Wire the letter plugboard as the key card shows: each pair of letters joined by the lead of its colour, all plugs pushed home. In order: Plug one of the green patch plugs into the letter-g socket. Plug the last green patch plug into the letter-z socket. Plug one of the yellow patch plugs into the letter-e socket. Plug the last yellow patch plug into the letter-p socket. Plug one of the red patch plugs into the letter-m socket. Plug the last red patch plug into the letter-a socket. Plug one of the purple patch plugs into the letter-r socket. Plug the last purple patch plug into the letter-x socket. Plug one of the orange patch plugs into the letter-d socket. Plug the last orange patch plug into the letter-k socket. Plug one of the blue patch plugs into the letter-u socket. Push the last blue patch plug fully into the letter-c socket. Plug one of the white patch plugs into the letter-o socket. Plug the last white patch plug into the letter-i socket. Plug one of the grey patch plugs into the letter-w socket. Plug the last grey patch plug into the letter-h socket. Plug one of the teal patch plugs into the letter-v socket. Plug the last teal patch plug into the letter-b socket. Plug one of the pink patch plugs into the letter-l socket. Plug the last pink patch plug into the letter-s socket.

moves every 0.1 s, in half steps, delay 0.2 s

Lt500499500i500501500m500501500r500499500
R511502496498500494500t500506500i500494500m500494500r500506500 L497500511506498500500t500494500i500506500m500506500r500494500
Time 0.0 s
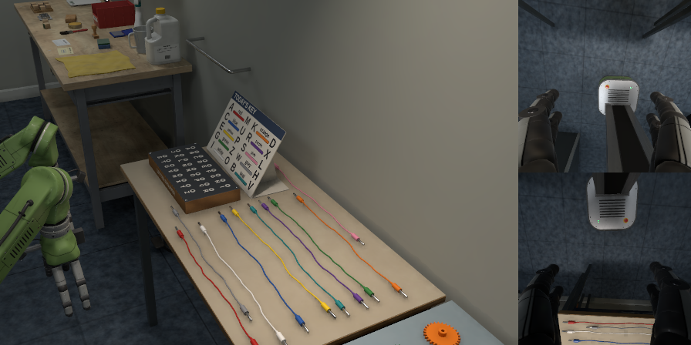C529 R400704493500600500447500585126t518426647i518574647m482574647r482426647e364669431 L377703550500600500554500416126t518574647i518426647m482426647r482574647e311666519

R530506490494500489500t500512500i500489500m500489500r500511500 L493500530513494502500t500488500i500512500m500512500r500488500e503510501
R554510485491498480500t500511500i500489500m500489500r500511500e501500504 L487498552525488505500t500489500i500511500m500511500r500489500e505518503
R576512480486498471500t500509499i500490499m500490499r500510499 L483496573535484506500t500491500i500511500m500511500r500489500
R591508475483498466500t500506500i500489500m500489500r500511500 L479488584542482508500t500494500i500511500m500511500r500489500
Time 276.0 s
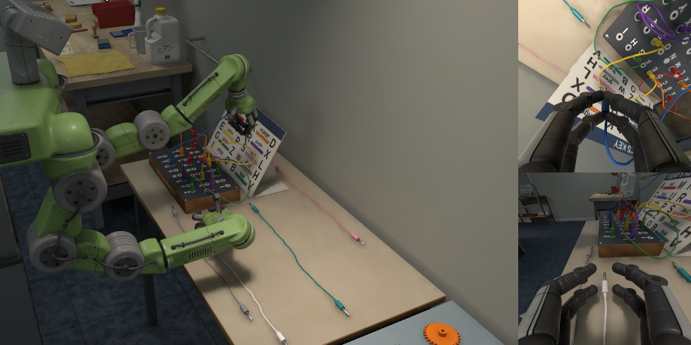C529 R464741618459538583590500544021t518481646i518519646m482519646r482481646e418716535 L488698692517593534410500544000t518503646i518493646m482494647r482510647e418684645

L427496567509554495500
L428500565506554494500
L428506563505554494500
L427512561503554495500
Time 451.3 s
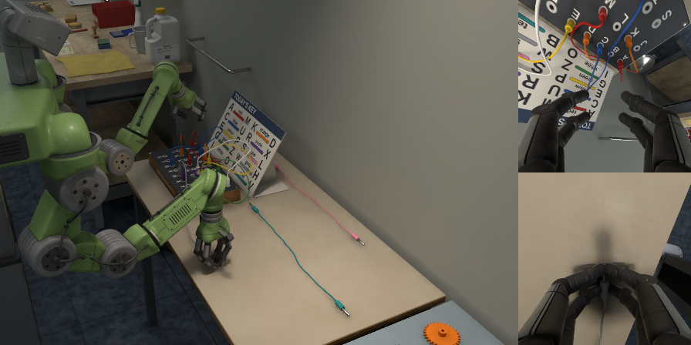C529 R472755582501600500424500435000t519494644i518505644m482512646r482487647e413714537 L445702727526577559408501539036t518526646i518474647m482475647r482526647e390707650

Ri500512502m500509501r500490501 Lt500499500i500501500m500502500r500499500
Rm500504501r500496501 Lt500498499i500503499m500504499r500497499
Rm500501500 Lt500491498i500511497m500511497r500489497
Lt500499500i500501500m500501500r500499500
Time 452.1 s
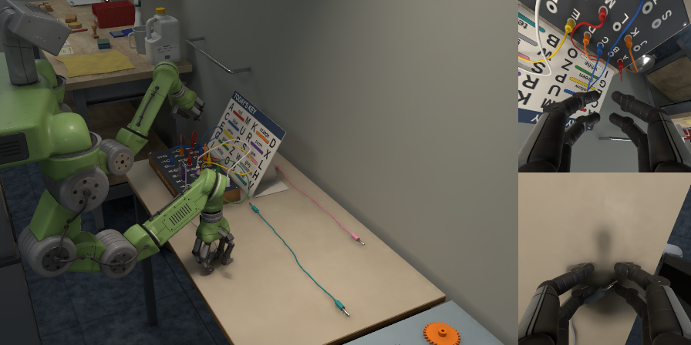C529 R472755582501600500424500435028t519478646i518522647m482522647r482478647e413715537 L445702726526577559408501539017t518517646i518485646m482485646r482515646e390707650

L531502438500496500500
R499498496500502500500 L540502422500494500500m500499500
R499494496500506500500 L547504410496492501500
R499490498500510500500 L549504405493490504500
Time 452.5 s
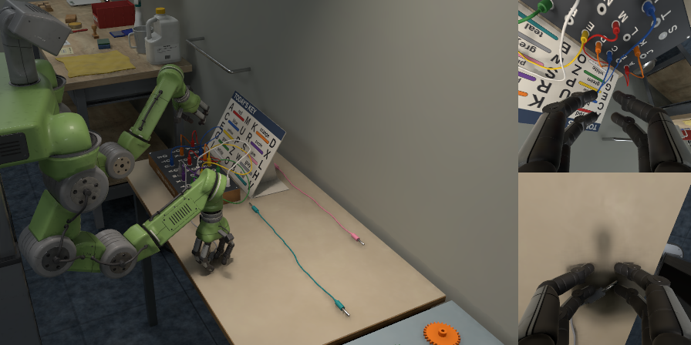C529 R472755582501600499423500436028t519478646i518522647m482522647r482478647e413714537 L451703715524577559407501537021t518518647i518482647m482482647r482518647e392708643

R502484499500518500500 L551508402491488505500
R506478498500526500500 L551508402487486504500
R521474500499538498500 L549510403482484504500
R534470502497548499500 L547510403480482504500
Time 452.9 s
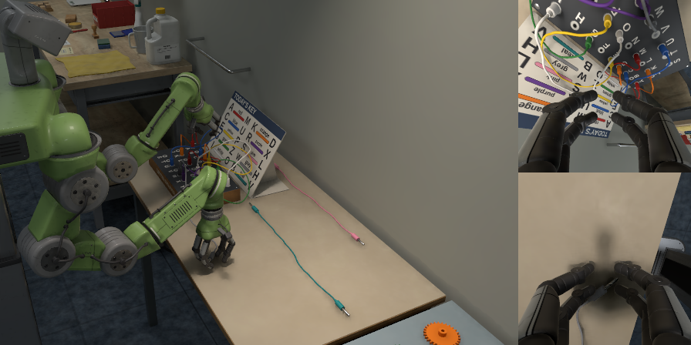C529 R472752582501600499416500446028t519478646i518522647m482522647r482478647e414712537 L462705694516581556404500528021t518518646i518482647m482482647r482518647e398703634

R548470506497554499500e545476528 L546512401478480505500e518470484
R559474508497556499500 L544514402476478503500
R566480510497556499500 L541514403470476503500
R569482512497554499500 L536514401465474503500
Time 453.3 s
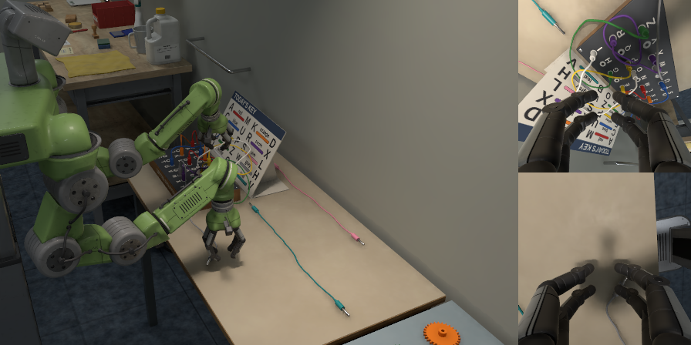C529 R483746583501600497402500483028t519478646i518522647m482522647r482478647e422706542 L472708673506589545401500513021t518518646i518482647m482482647r482518647e405694628

R569486512499554498500 L529516400462474499500
R569488514499554498500 L527516399460474498500
R566492515497554499500e535488516 L521518401455474496500e510460497
R566492515497554499500 L515520403451474492500e505492503
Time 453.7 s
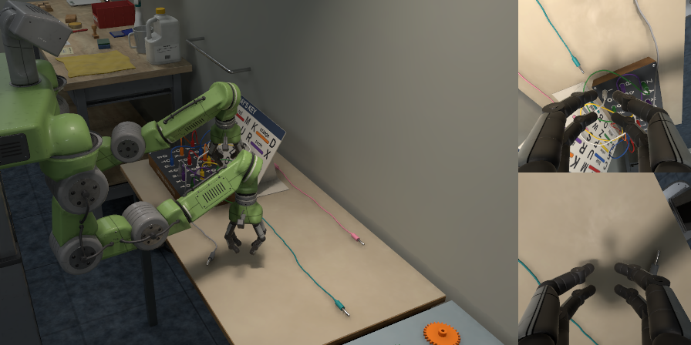C529 R498743586498600495403499523028t519478646i518522647m482522647r482478647e435699549 L479712650499598521400500494021t518518646i518482647m482482647r482518647e409678625

R562494516497556499500 L506522406449474491500e495518504
R559492515499556498500 L499524410448474489500e479530507
R552496513499554498500 L492524416448476487500
R547494515499554498500 L485524421448480483500
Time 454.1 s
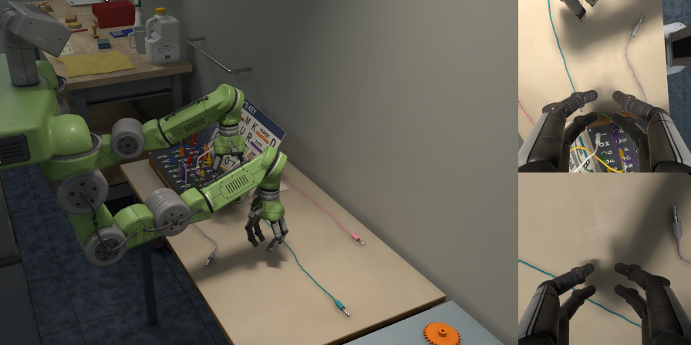C529 R512743589496600494421500561028t519478646i518522647m482522647r482478647e448693554 L482717628504599486403500475021t518518646i518482647m482482647r482518647e407680624

R542496514499556498500 L478528425448482481500
R538496513500556500500 L473530429447484479500
R533496512500554500500 L466532433447486479500
R529496512500554500500 L461536437448488477500
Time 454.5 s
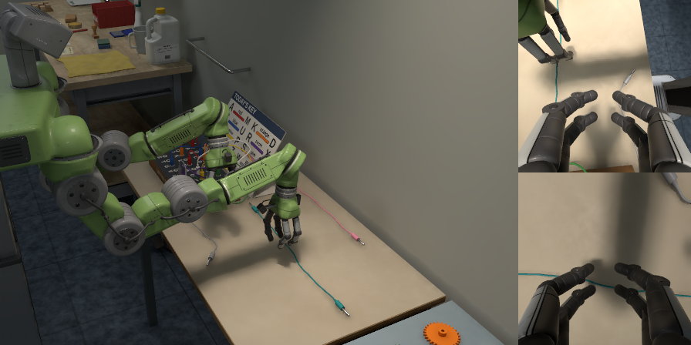C529 R522742592492600495452501588028t519478646i518522647m482522647r482478647e458685558 L478723611520586453408500462021t518518646i518482647m482482647r482518647e394691624

R524498509501554497500 L457542442448490475500
R519496508501554497500 L455548449448492475500
R513496508500554500500 L458548461455494477500
R509494508501556502500 L466548473462496480500
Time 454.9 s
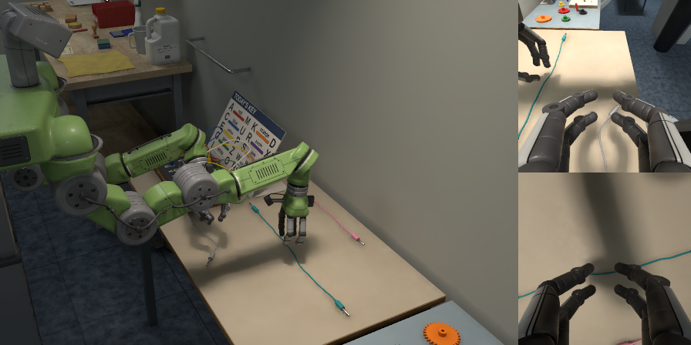C529 R527741594491600498491501600028t519478646i518522647m482522647r482478647e464678560 L470731597537559428411500455021t518518646i518482647m482482647r482518647e374706621

R504494505503556501500e508486499 L479544486472498486500e470602493
R501492504502554499500 L488536495482498489500
R497494503502546499500 L493520498489500493500
R492492501500540500500
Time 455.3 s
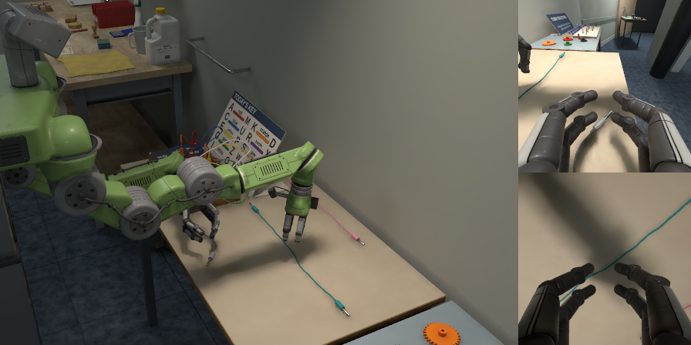C529 R529740596490599503536500593028t519478646i518522647m482522647r482478647e466675559 L465740593544538418412500453021t518518646i518482647m482482647r482518647e365722619

R491492499501530502500
R494494500501520502500
R496498499
Re500556500
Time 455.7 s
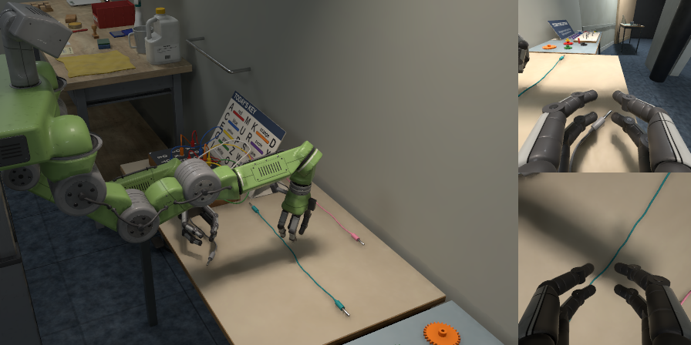C529 R528739596490599506554500584028t519478646i518522647m482522647r482478647e464676558 L465740593544536418412500453021t518518646i518482647m482482647r482518647e365723618

Re502556499
Re501554502
Re500554500
Re500554500
R496498499
hold
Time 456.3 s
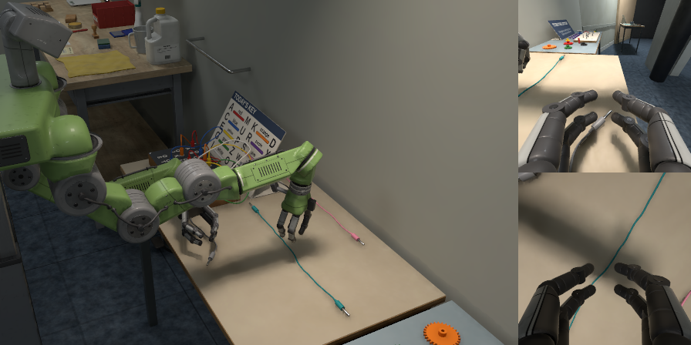C529 R528739596490599506554501584028t519478646i518522647m482522647r482478647e464676558 L465740593544536418412500453021t518518646i518482647m482482647r482518647e365723619

Re500554500
Re501554502
Re501554502
Re501554502
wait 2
L505492488503504501500
L513488475508508504500
L523500459514510506500
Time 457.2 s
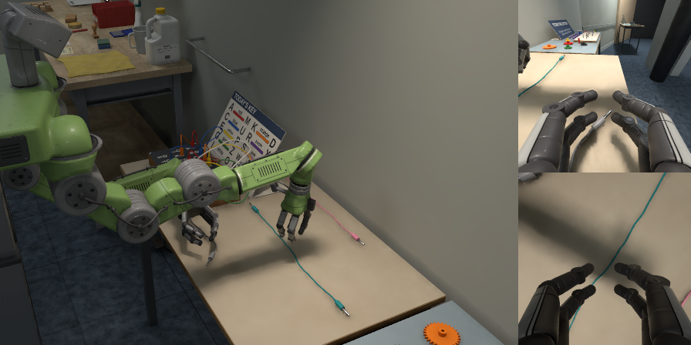C529 R528739596490599506554501584028t519478646i518522647m482522647r482478647e464676558 L465740593543537418412500453021t518518646i518482647m482482647r482518647e366722619

L531518452517514507500
L528516476510526505500
L520502510502538499500
L509488541495544497500
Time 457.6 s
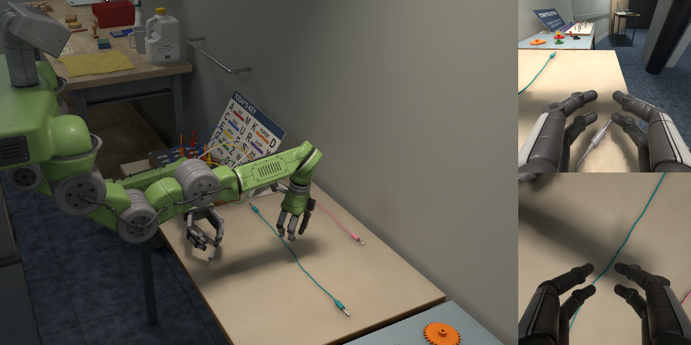C529 R528739596490599506554500584028t519478646i518522647m482522647r482478647e464676558 L471742584530546417406500466021t518518646i518482647m482482647r482518647e377720620

L499480555489544497500
R496498501 L492482555487540498500
L492490547489534499500
L495502529494524500500
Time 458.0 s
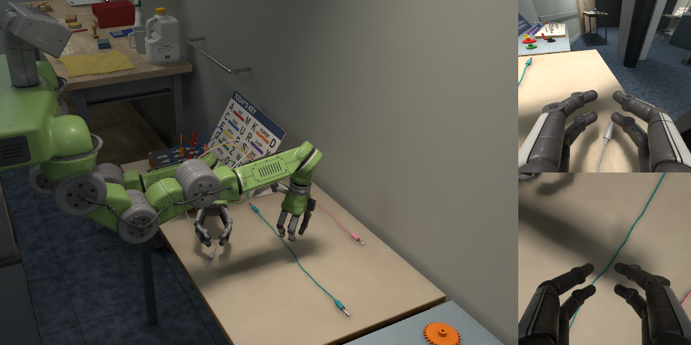C529 R528739596490599506554500584028t519478646i518522647m482522647r482478647e464676558 L472740593506541409400500494021t518518646i518482647m482482647r482518647e396712628

L497510516498514501500
L495508506500506500500
L496502501500502500500
hold
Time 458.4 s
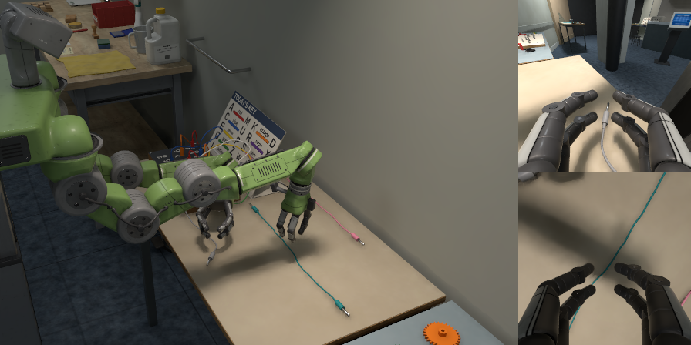C529 R528739596490599506554501584028t519478646i518522647m482522647r482478647e464676558 L471740599492537407400500509021t518518646i518482647m482482647r482518647e403708632

hold
L498514494
L499528490502502499500
L498538488
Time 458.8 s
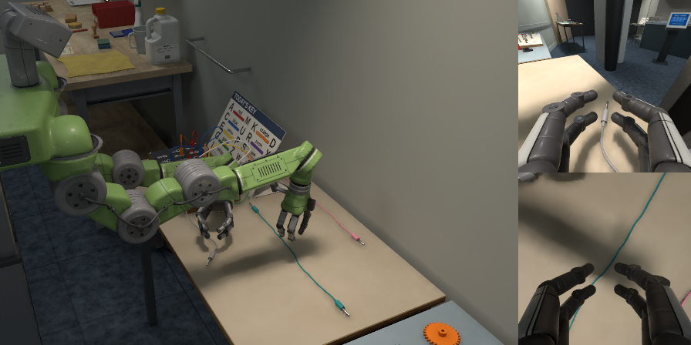C529 R528739596490599506554501584028t519478646i518522647m482522647r482478647e464676558 L471741599491537407400500510021t518518646i518482647m482482647r482518647e403708631

L498538486
L494534489
L496526495
L497518497
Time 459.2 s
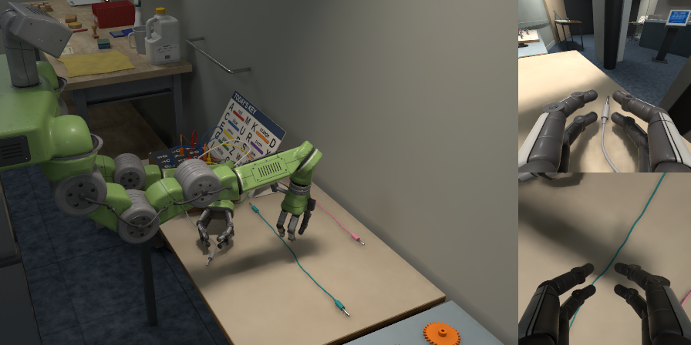C529 R528739596490599506554501584028t519478646i518522647m482522647r482478647e464676558 L470749596490537408401500511021t518518646i518482647m482482647r482518647e404711631

L497512499
hold
hold
hold
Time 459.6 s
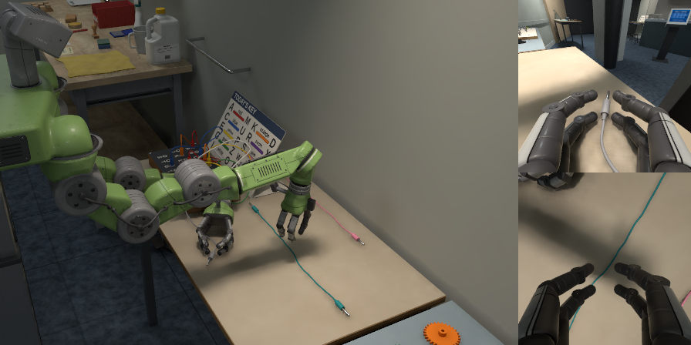C529 R528739596490599506554501584028t519478646i518522647m482522647r482478647e464676558 L470752595490537408401501511021t518518646i518482647m482482647r482519647e404712630

Lt500497500i500503500m500503500r500497500
Lt500495500i500505500m500505500r500495500
Lt500495500i500505500m500505500
Lt500495500i500505500m500506500r500494500
Lt500495500i500505500m500506500r500493499
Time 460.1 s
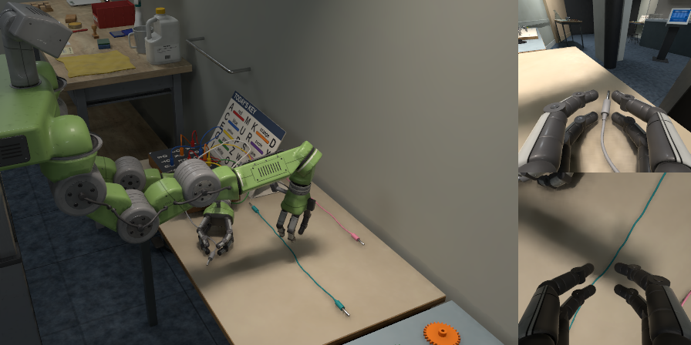C529 R528739596490599506554500584028t519478646i518522647m482522647r482478647e464676558 L470752596490537408401500510014t518515646i518485647m482485647r482518647e404712631

Lt500495500i500505500m500506500r500492499
Lt500495500i500505500m500506500r500492499
Lt500495500i500505500m500505500r500492499
Lt500499500i500502499m500503499r500495498
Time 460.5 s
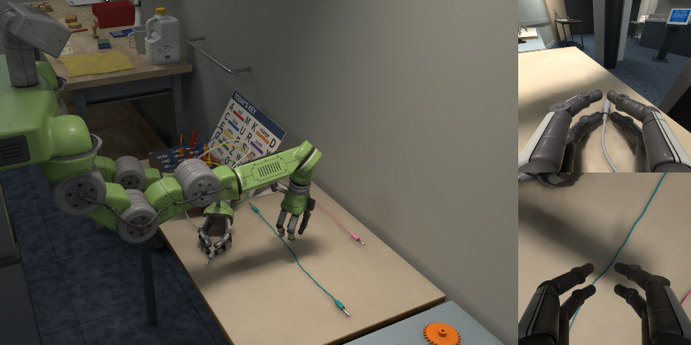C529 R528739596490599506554500584028t519478646i518522647m482522647r482478647e464676558 L470752596490537408401500510002t518508647i518491647m482491647r482516648e404712631

Lt500496498i500508496m500508496r500488495
Lt500495497i500509495m500509495r500487494
Lt500493497i500511495m500511495r500485494
Lt500492497i500512495m500512495r500484494
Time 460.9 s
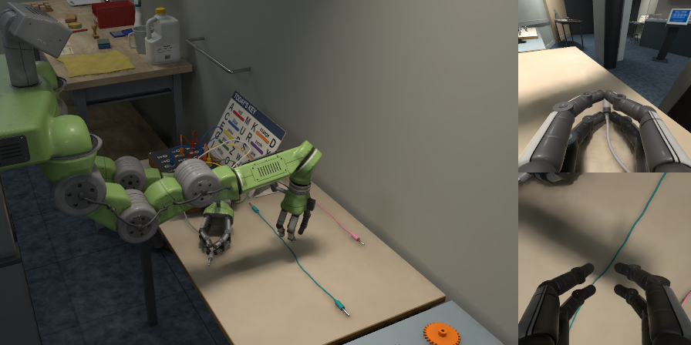C529 R528739596490599506554500584028t519478646i518522647m482522647r482478647e464676558 L470752595490537408401500510000t518506646i518493646m482495646r482514647e404712631

R497498499 Lt500492496i500513494m500513494r500483493
R497490499e500498500 L497494499t500491495i500514493m500514493r500482492e503494501
R497476499e500482500 L497478499t500490495i500515493m500515492r500480492e503480501
R497458499e502464499 L499460498t500489495i500516492m500516491r500480491e503466501
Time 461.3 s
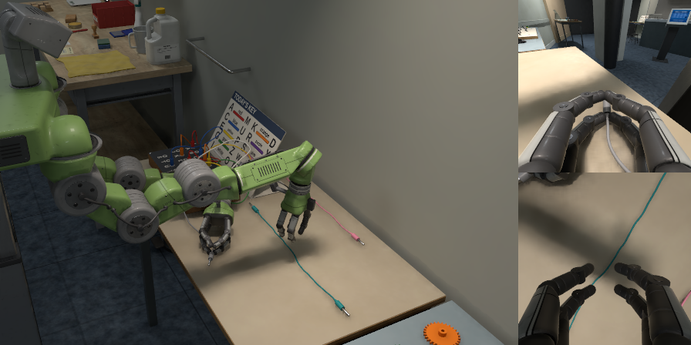C529 R528739596490599506554501584028t519478646i518522647m482522647r482478647e464676558 L470752595490537408401500510000t518505646i518494646m482496646r482513647e404712630

R497448499e503454501 L497450499t500489494i500518491m500518490r500479490e503458501
R496450499e503456501 L496450499t500488494i500519491m500519490r500478490e503456501
R496456499e503458501 L496454501t500487493i500520490m500520489r500477489e505456503
R497458499e503458501 L498458501i500520489r500476488e505456503
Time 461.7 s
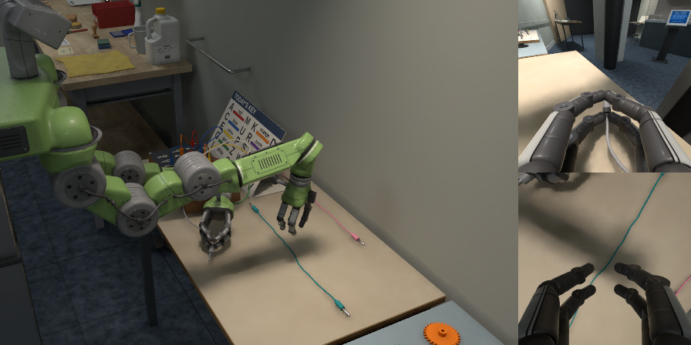C529 R528730596490599506554500584028t519478646i518522647m482522647r482478647e464667558 L471744595490537408401500510000t518505646i518494646m482495646r482512647e404704630

R498458501e503456501 L498458501m500521489r500476489e505456503
R498458501e503456501 L498458501e504456501
R496462499e503462501 L497462499e505460503
R495472497e502472499 L497474499m500521488e507466502
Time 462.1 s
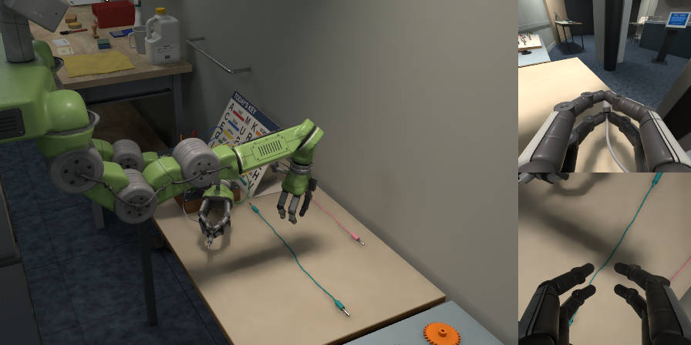C529 R528720596490599506554500584028t519478646i518522647m482522647r482478647e464658558 L471734595490537408401500510000t518505646i518495646m482495646r482512647e404695630

R497488499e503486501
Re504494501 L498496501
hold
hold
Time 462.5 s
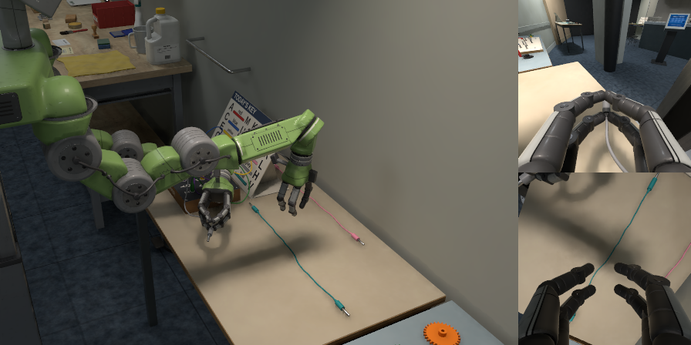C529 R528717596490599506554500584028t519478646i518522647m482522647r482478647e464654558 L470731595490537408401500511000t518505646i518495646m482495647r482512647e404690630

hold
L484496503508496499500
L470496510518490498500
L453496517529484499500
